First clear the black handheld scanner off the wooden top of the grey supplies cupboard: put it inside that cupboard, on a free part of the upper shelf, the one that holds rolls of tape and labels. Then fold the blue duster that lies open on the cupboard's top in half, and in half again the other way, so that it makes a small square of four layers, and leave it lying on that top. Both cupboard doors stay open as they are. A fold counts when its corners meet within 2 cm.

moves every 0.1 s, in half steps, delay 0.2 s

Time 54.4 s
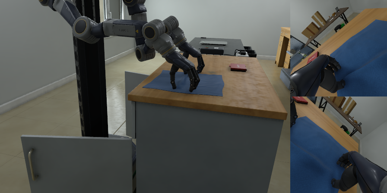C521 R539573470500600500597499476048t515515624i521578625m503578625r488579622l473581609e442525507 L556572526501600500403502524036t515479624i521427626m504427625r487427622l472425609e501562594

Ri500495500m500496500r500495500l500495500 Li500506500m500505500r500505500l501505500
Rt500504500i500495500m500496500r500495500l500495500 Lt500495500i500506500m500505500r500505500l501505500
Ri500495500m500496500r500495500l500495500 Lt500496500i500506500m500505500r500505500l500505500
Rt500503500i500495500m500496500r500495500l500495500 Lt500495500i500506500m500505500r500505500l500505500
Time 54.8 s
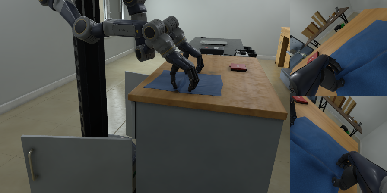C521 R539573470500600500597499476039t515519624i521573625m504573625r488573622l473575609e442525507 L556572526501600500403502524025t515474624i521434626m504433625r487433622l473431609e501562594

Rt500504500i500495500m500496500r500495500l500495500 Lt500495500i500506500m500505500r500505500l500505500
Ri500495500m500496500r500495500l500495500 Lt500495500i500506500m500505500r500505500l500505500
Rt500504500i500495500m500496500r500495500l500495500 Lt500495500i500507500m500505500r500505500l500505500
Rt500504500i500495500m500496500r500495500l500495500 Lt500494500i500507500m500505500r500505500l500505500
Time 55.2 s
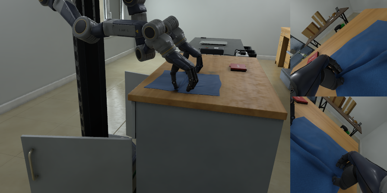C521 R539573470500600500597499476030t515523624i521567625m504568625r488567622l472568609e442525507 L556572526502600500403502524013t515469625i521441626m504440625r487439622l472437609e501562594

Rt500504500i500495500m500496500r500495500l500495500 Lt500494500i500507500m500505500r500505500l500505500
Rt500504500i500495500m500496500r500495500l500495500 Lt500494500i500508499m500505500r500506500l500505500
Rt500504500i500495500m500496500r500495500l500495500 Lt500493500i500507498m500505500r500506500l500505500
Rt500504500i500494500m500496500r500495500l500495500 Lt500492499m500506499r500506500l500505500
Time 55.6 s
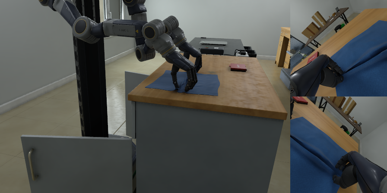C521 R539573470501600500597499476020t515527624i521561626m504563625r488561622l472562609e442525507 L556572526502600500403502524002t515464625i521448626m504446626r487445622l472443609e501562594

Rt500504500i500494500m500496500r500494500l500495500 Lt500495499m500506500r500506500l500505500
Rt500505500i500494499m500496500r500494500l500495500 Lt500494498i499503499m500501499l501505500
Rt500505500i500494499m500496500r500494500l500495500 Lt501489497i499506498m500502499
Rt500505500i500495499m500496500r500494500l500495500 Lt501486496i499507497m500502498
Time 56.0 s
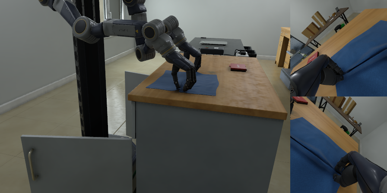C521 R539573470501600500597499476010t515531624i521554626m504558625r488554622l472556609e442525507 L556572526502600500403502524000t515463626i522449626m504450626r487452622l472450609e501562594

Rt500505500i500496500m500496500r500495500l501495500
Rt500505500i500496499m500496500l501496500
Rt500505500m500496500
Rt500506500i500497499m500496500
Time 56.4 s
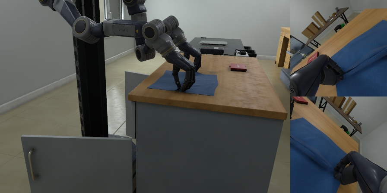C521 R539573470501600500597499476001t515535625i521550625m504554625r488548622l472550609e442525507 L556572526502600500403502524000t515462626i522448626m504449626r487453622l473451609e501562594

Rt500505500m500495500
Rt500501499m500495500
Rt500507498i499497499m500499499
Rt500512496i499495498m500498498
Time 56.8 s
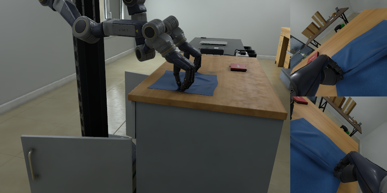C521 R539572470501600500597499476000t515537626i521550626m504550626r488547622l473549609e442525507 L556572526502600500403502524000t515462626i522448626m504449626r487453622l473451609e501562594

Ri499495498
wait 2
R498494504 L498496499
R498484504 L496486498
R499470502 L496472498
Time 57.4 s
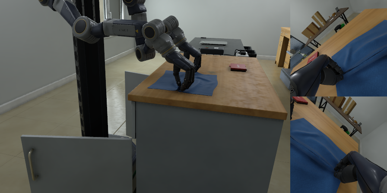C521 R539572470500600500597500476000t515538625i521551626m504550625r488547622l473549609e442525507 L556572526501600500403502524000t515462626i522448626m504449625r487453622l473451609e502562593

R497460503 L497460501
R497456503 L497456501
R497458501 L497460501
R497472501 L497476501
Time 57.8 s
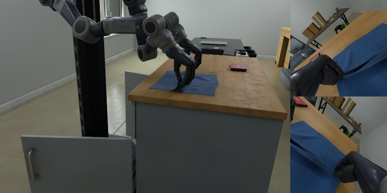C521 R539566471500600500597500476000t515538625i521551626m504550625r488547622l473549609e442524506 L556566526501600500403501524000t515461626i522448626m504449625r487453622l473451609e506561590

L497490501
hold
hold
hold
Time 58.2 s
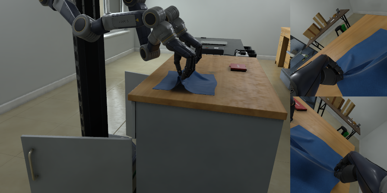C521 R539562471500600500597500476000t515538625i521551626m504550625r488547622l473549609e442523506 L556561526501600500403501524000t515461626i522448626m504449625r487453622l473451609e508560589

R497510501 L497510501
R497520501 L497522501
R497524501 L498528499
R497522501 L497528501
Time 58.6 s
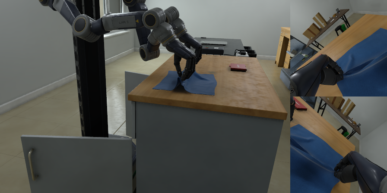C521 R539564471500600500597500476000t515538625i521551626m504550625r488547622l473549609e442523506 L556564526501600500403501524000t515461626i522448626m504449625r487453622l473451609e506561590

R497520501 L497524501
R497516503 L497520501
R497512501 L497514501
R497508501 L497510501
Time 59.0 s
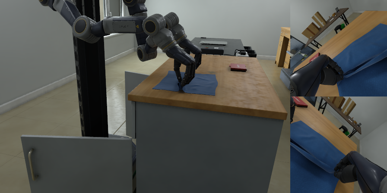C521 R539569471500600500597500476000t515538625i521551626m504550625r488547622l473549609e442525507 L556570526501600500403501524000t515461626i522448626m504449625r487453622l473451609e503562592

R497504501
hold
L497500501
hold
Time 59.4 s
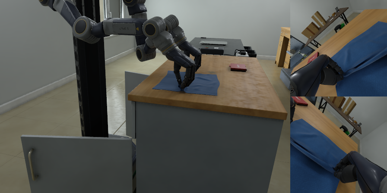C521 R539570471500600500597500476000t515538625i521551626m504550625r488547622l473549609e442525507 L556571526501600500403501524000t515461626i522448626m504449625r487453622l473451609e502562593

hold
Rt500504499i500501500m500504501r499506500l498506501
Rt500493500i501515502m500512501r499516501l498517501
Rt500484499i500519500m500516500r500523500l500523500
Rt500483500i500518499m500518500
Rl501509499
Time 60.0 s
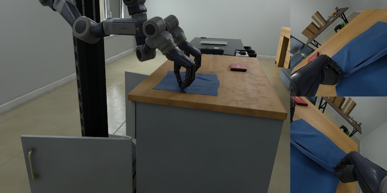C521 R539570471500600500597500476006t515536625i521558627m504557626r487557622l471559610e442525507 L556571526501600500403501524000t515461626i522448626m504449625r487453622l473451609e502562593

Rr500504499l501504499
Ri500501500
hold
Rr500501500l500501500
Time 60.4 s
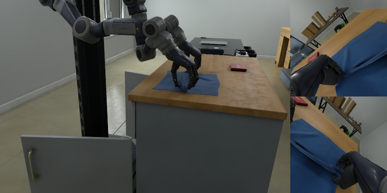C521 R539570471500600500597499476035t515522624i521572625m504571625r487571622l472573609e442525507 L556571526501600500403501524000t515461626i522448626m504450625r487453622l473451609e502562593

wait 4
R497498501t500492500i500508500m500508500r500508500l500508500
R500496500m500509500
R501496498i500507500r500507500
R501498498
R500500500l500501500
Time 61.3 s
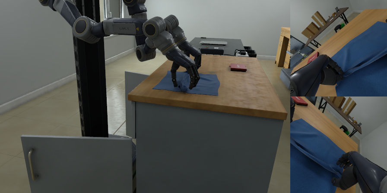C521 R539570470500600500597500476049t515515625i521579625m504579626r487579621l473581609e443524507 L556571526501600500403501524000t515461626i522448626m504449625r487453622l473451609e502562593

R497502501
R497506503
R497510503
R497510503
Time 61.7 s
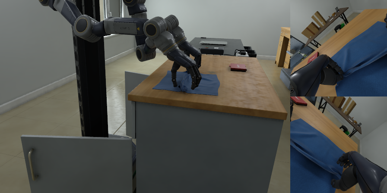C521 R540571470500600500597500476052t515513624i521580625m504581626r487581621l472583609e443524507 L556571526501600500403501524000t515461626i522448626m504450625r487453622l473451609e502562593

R497508501
R497502501
hold
Rm501500500
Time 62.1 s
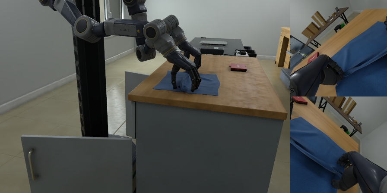C521 R540573470500600500597499476052t515513624i521580625m504580625r487581621l472583609e444524508 L556571526501600500403501524000t515461626i522448626m504449625r487453622l473451609e502562593

hold
Rt501496500i500504500m501504500r500504500l500504500
Rt501486500i500513500m500514500r500513500l500509499
Rt501475499i500520500m500526499r500519500l500514496
Rt501471495i500518499m500530497r500520500l500514495
Rt500477493i500510499m500525496
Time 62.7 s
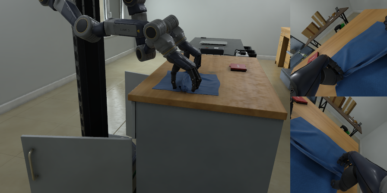C521 R540573470500600500597499476068t515505625i521588626m504588625r487589622l472590609e444524508 L556571526501600500403501524000t515461626i522448626m504450625r487453622l473451609e502562593

Rt500491496i500506499m500515497r500507500l500506497
Rt499504502i500504499m500498501l500503498
Rt501508504i500503499m500490503
Rt499507503m500489503
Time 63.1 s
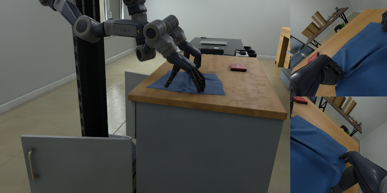C521 R540573470500600500597499476096t516480619i521604625m504618622r487606622l472601604e443524508 L556571526501600500403501524000t515461626i522448626m504450625r487453622l473451609e502562593

hold
Rm500496501
Rt500501500i500503499
Rm499497500
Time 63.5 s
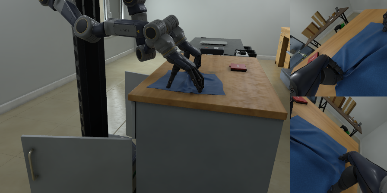C521 R540573470501600500597499476096t515488623i521602625m504607625r487606622l473600604e443524508 L556571526501600500403501524000t515461626i522448626m504450625r487453622l473451609e502562593

hold
hold
hold
Rm500499501
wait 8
Rm501500500
hold
hold
R497496501
R497490501
R497480501
